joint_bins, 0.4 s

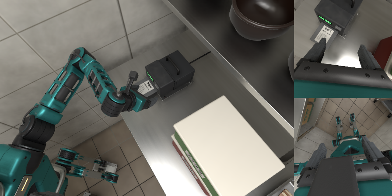R joints 131 6 -70 81 -49 115 -88, 282 22 380, 0 0 -100, 0 -100 0, 94. L joints 117 79 -95 121 64 -115 -84, 387 463 205, 25 59 -77, 92 -39 0, 83. Torso joints 131. Camera 524 175 860, -17 38 -91, 96 25 -8

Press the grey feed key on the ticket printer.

129 128 128 128 128 128 128 255 178 110 91 106 159 129 126 255 127
